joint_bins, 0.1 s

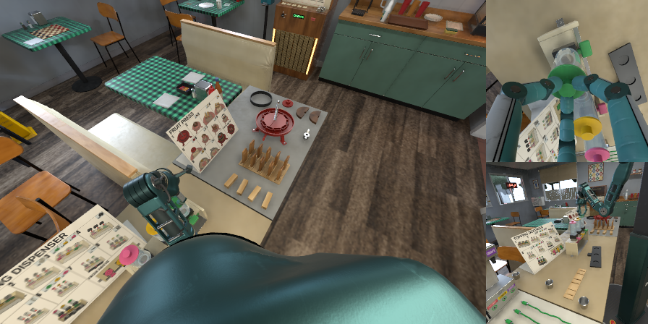R joints -19 14 126 -23 -103 -157, 448 77 297, 2 -1 -100, -96 29 -2, 16, tips 0 -16 152, 14 8 152, -15 8 152. Torso joints 839. Base. Head -25 55. Camera 96 -30 923, 52 -24 -82, -42 -91 0

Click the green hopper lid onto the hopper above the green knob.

128 128 127 128 129 128 2 128 128 128 128 128 128 128 128 128 128 128 128 128 128 128
